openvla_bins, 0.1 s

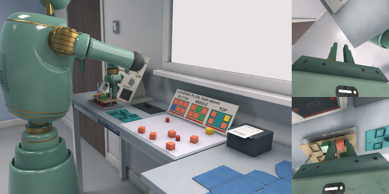R -187 -13 1555, -1 97 24, 57 21 -79, 31. L -431 -187 1858, 1 97 25, -27 25 -93, 20. Base. Camera 441, 0 -97 -25

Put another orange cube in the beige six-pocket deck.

129 122 125 128 128 128 72 128 128 128 128 128 128 47 128 128 128
